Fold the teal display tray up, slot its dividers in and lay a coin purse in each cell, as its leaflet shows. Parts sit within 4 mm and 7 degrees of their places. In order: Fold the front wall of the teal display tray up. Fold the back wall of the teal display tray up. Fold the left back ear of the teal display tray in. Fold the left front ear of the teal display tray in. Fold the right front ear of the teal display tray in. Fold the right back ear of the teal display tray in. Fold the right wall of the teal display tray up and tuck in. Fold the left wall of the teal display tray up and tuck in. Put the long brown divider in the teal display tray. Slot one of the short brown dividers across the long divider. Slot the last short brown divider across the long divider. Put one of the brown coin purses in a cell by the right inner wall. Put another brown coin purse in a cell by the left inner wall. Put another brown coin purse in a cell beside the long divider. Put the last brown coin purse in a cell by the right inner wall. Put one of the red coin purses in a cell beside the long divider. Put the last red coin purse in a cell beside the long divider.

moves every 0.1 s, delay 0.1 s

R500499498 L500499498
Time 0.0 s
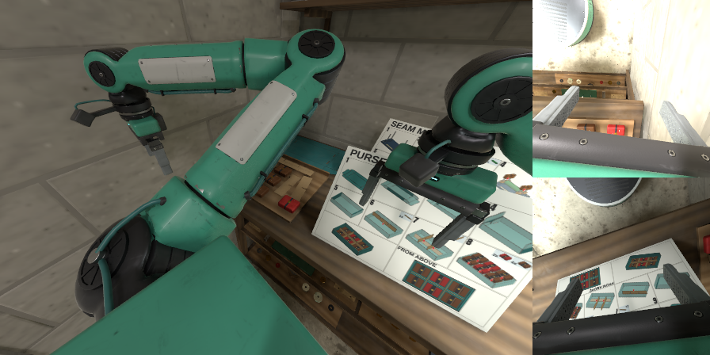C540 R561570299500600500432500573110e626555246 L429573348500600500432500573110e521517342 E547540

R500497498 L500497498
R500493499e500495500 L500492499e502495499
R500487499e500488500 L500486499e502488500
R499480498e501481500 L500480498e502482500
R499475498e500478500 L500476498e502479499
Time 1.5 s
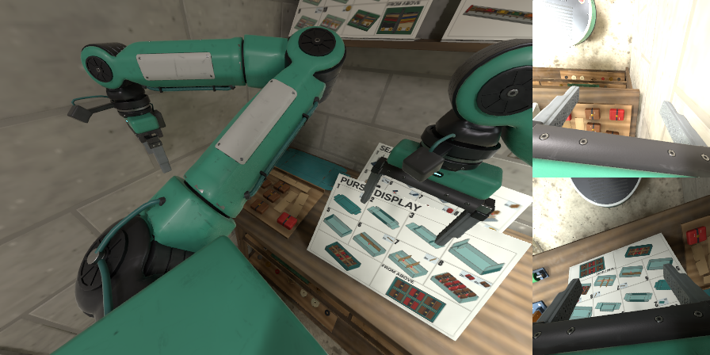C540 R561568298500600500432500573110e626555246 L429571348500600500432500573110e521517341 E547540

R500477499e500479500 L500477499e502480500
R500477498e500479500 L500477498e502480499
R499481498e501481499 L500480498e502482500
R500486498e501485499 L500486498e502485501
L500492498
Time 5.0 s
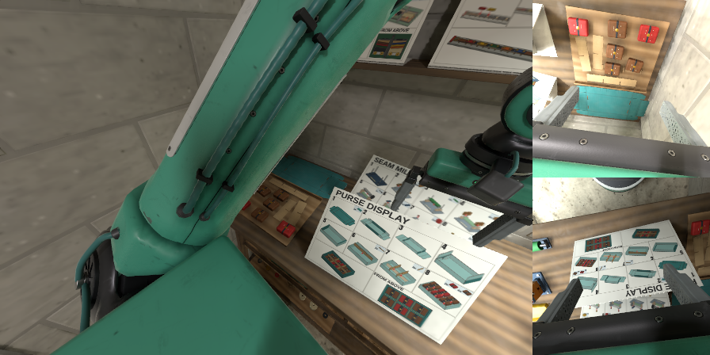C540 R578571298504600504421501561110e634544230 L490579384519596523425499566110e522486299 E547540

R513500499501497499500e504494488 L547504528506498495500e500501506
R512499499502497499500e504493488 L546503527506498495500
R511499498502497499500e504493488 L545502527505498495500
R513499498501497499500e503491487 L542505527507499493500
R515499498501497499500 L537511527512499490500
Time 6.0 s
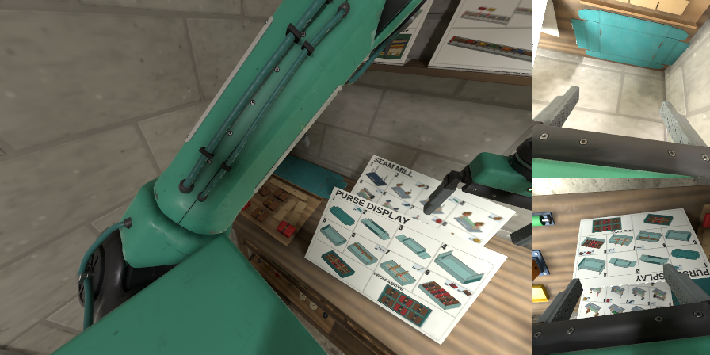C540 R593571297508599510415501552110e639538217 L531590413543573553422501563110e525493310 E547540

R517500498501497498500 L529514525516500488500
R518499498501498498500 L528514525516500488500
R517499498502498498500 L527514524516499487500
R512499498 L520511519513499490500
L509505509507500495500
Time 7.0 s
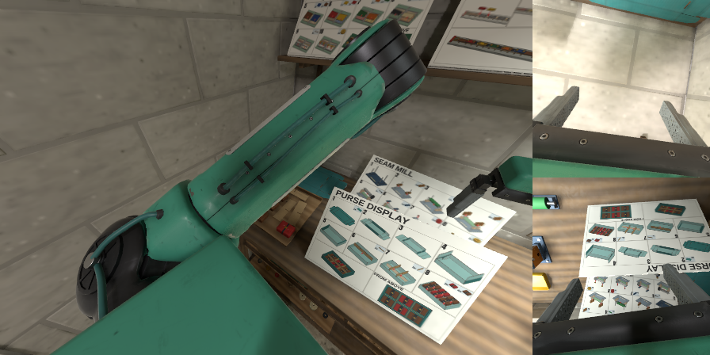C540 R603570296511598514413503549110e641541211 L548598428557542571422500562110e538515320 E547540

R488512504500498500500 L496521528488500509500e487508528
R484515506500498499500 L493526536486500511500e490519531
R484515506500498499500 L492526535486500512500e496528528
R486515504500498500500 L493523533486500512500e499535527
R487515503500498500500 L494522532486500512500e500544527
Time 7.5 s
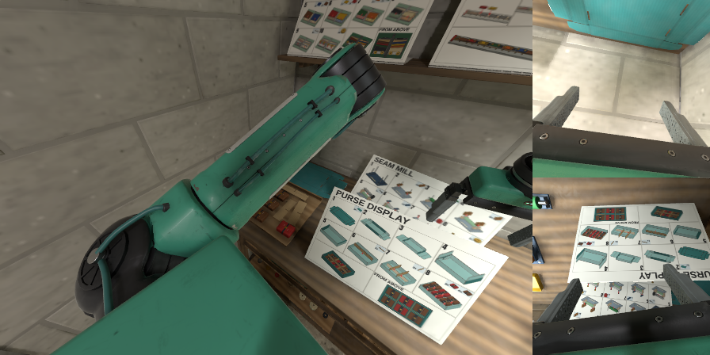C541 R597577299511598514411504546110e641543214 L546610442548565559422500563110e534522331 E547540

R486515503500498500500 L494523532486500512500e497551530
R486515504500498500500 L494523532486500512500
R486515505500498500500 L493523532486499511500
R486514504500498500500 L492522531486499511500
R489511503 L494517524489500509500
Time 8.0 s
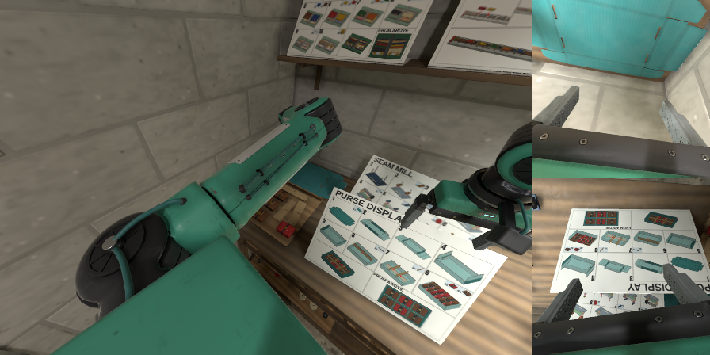C540 R590586301511598514410504542110e639546219 L543623460531587539422500563110e529545347 E547540

R492508502500499500500 L496511516493500506500
R493506500 L498507512495500504500
R494505499500499500500 L499505510495500503500
R495504500 L497505505496500503500
R497502501
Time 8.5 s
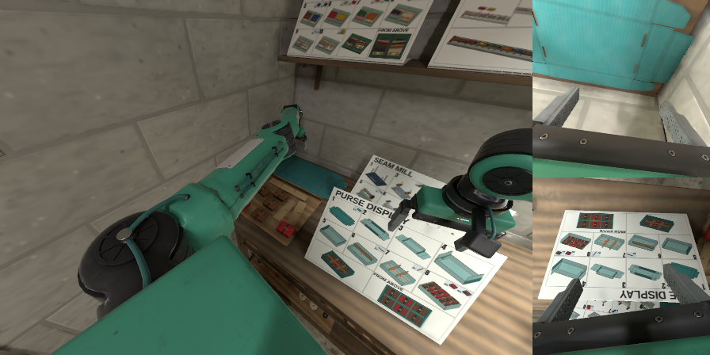C540 R586590303511598514409504541110e638549223 L541629470521594526422500562110e508564364 E547540

Le491507503
Le504500498
Le505500498
Le505500498
Le505500498
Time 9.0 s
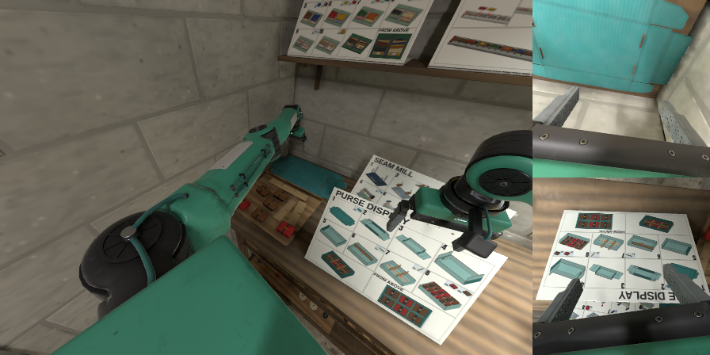C540 R586591303510598514409504541110e638549223 L541630470520594526422500563110e498570368 E547540

Le505500498
R499499498 Le505500498
R499498497 Le506500498
Le506500498
Le505500498
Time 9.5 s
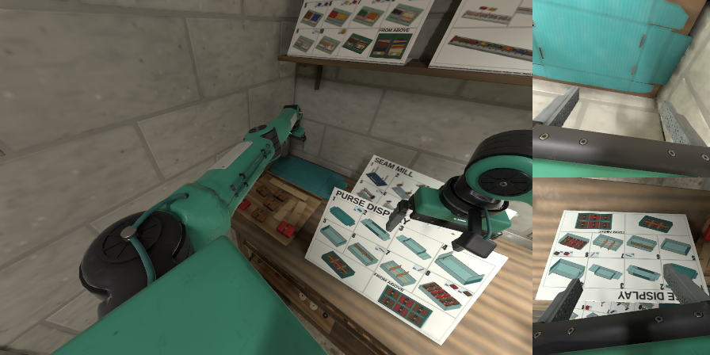C541 R586590303511598514409504541110e638549223 L541630470521594526422500563110e498570368 E547540

Le505500498
Le505500498
Le505500498
Le505500498
hold
L499498494e511497495
L499498493 B501501500
L501497491 B502503500
L499497491 B502504500
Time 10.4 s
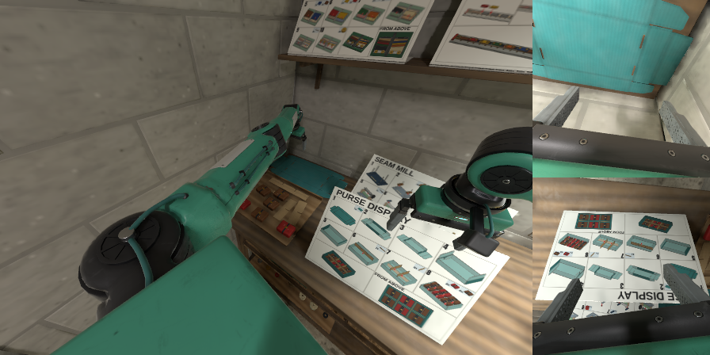C541 R586589303511598514409504541110e638548223 L542629470521594525422500563110e502567367 E547540

L500499490 B503505500
L500499489e516495492 B503506500
L501497489 B504507500
L501498489e515499491 B504507500
L501498488 B505508500
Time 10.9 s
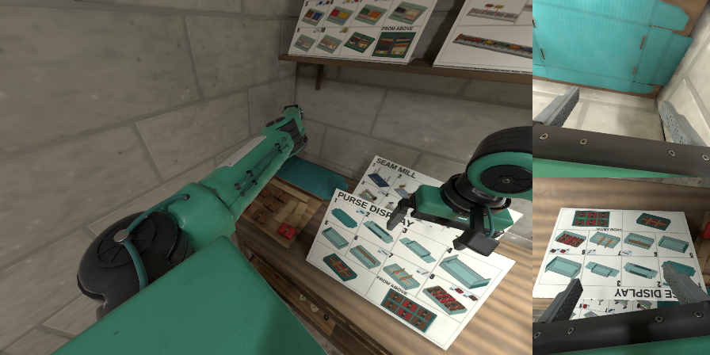C540 R586590303511598514409504541110e638548224 L542629466521594526422500563110e513561361 E547540

L502499487 B506509500
L502500486 B506510500
L502498486 B506511500
L502498485 B507512500
L502497484 B507512500
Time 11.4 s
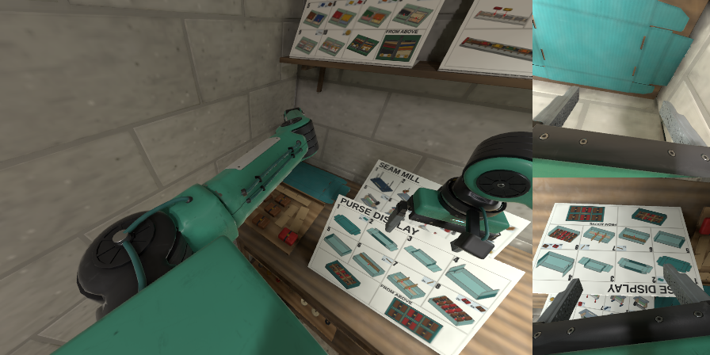C541 R586591303510598514409504541110e638549223 L543631460521594526422500563110e522559355 E547540

L503499483 B507513500
L504498482 B508513500
L503498483 B509514500
L502499483 B509514500
L503499482 B508515500
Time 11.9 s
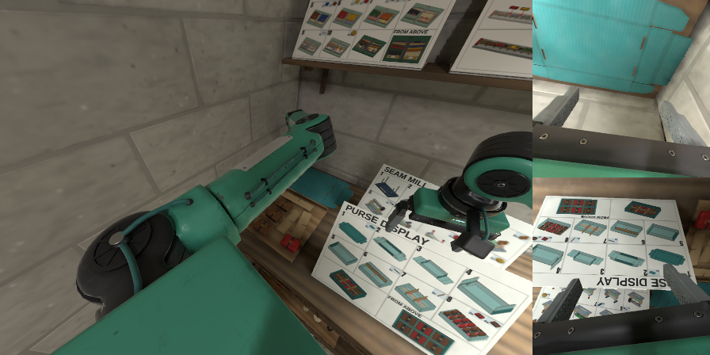C540 R586591303511598514409504541110e638549224 L545630453521594526422500563110e530554348 E547540

L503499481 B509515500
L503498481 B509515500
L503499482 B509515500
L504499482 B509515500
L503498481 B509515500
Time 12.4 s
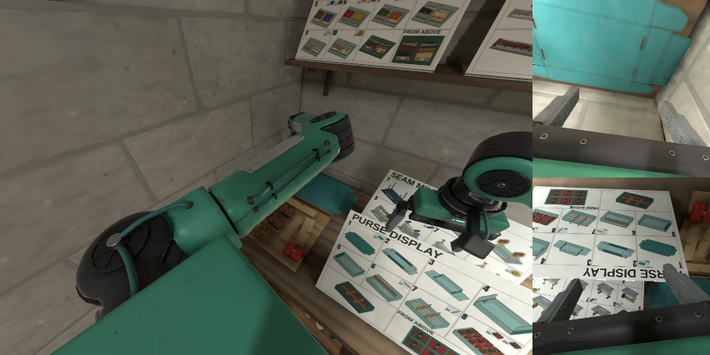C540 R586591303511598514409504541110e638549224 L547630444521594526422500563110e537550340 E547540

L503498481 B509515500
L503499481e507495489 B509515500
L503499482 B509515500
L503499483 B508514501
L503498483 B508514500
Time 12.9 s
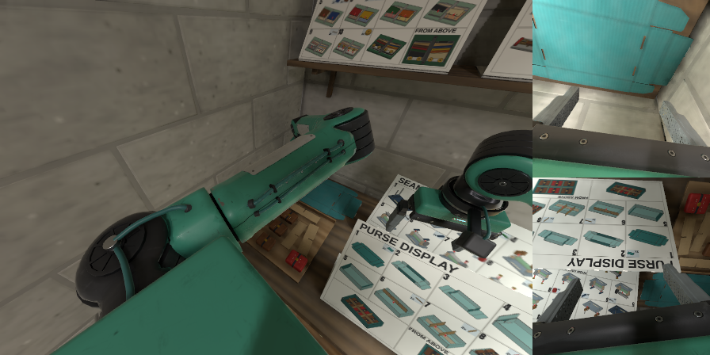C540 R586591303510598514409504541110e638549224 L549630435521594526422500563110e542545332 E547540

L503498483 B508514500
L502498484 B508513500
L502500485 B507512500
L502500485 B507512500
L503498485 B507512500
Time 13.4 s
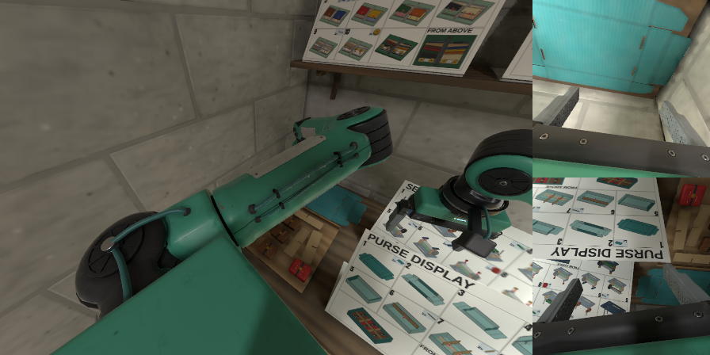C541 R586590303511598514409504541110e638549224 L550630427521594526422500562110e546543325 E547540

L501498487 B506511500
L502499489 B506510500
L501499489 B505509500
L502499490 B505508500
L501499490 B504507500
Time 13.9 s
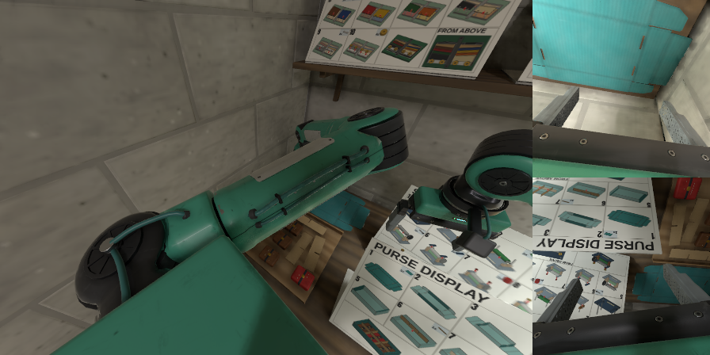C540 R586590303511598514409504541110e638549224 L552629421521594526422500563110e549541320 E547540

L501498492 B504506500
L500499493 B503505500
L500499494 B502504500
L500499495 B502503500
hold
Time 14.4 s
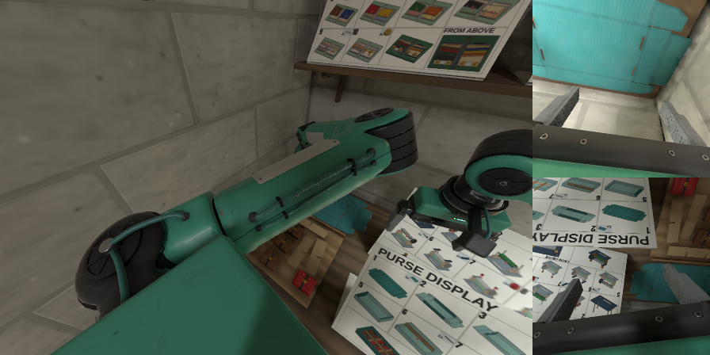C540 R586591303510598514409504541110e638549224 L552630417520594526422500562110e550541317 E547540

L500499498
hold
hold
hold
L499499499
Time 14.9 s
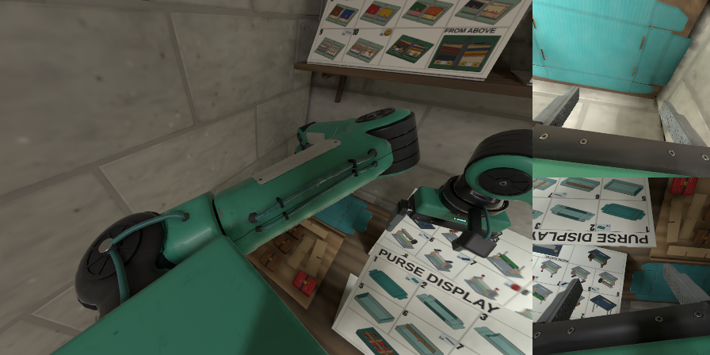C540 R586590303510598514409504541110e638549224 L553629417520594526422500563110e550541317 E547540

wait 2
E497501
E479507
E449516
E418525
E400530
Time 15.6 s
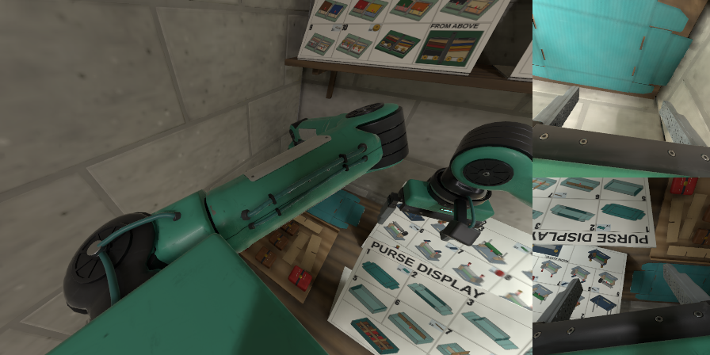C542 R580590309509598515406504534110e638548234 L539629420519594527418500557110e543540320 E543541

E404529
E429521
hold
hold
hold
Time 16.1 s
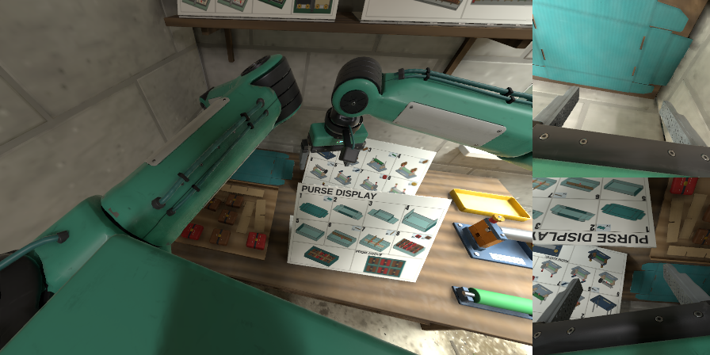C549 R539587335502598517400504492110e623545291 L455626419506594532402500517110e501537330 E518548

hold
hold
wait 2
B504501500
B514502500
B525503500
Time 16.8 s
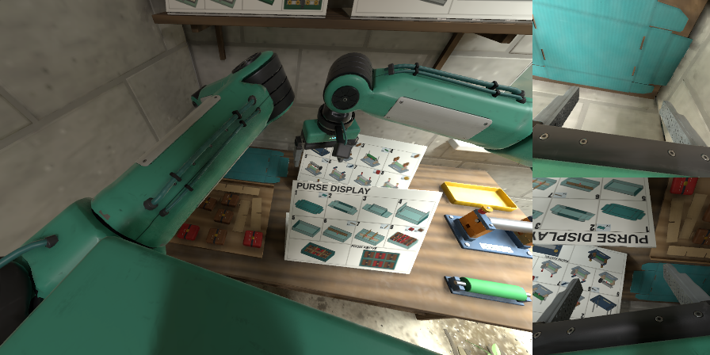C549 R537587336502598517401504490110e621545294 L452626418505594533401500515110e499537331 E517549

B530504500
B527504500
B518502500
hold
hold
